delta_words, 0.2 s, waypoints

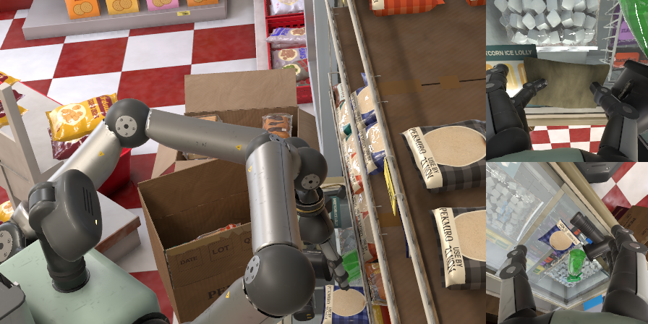R 11 1114 1094, 0 100 0, -72 0 70, 126, tips 0 -75 145, 23 74 147, 0 74 147, -23 74 147. L 22 1264 1330, 13 99 -1, -14 1 -99, 67, tips 0 46 145, 23 -89 138, 0 -39 146, -23 -103 128. Camera 2109, -7 61 79, 99 11 0

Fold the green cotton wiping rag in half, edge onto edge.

R right 0 tipaway 0 L down 3 open 1t500500500i500500500r500500500
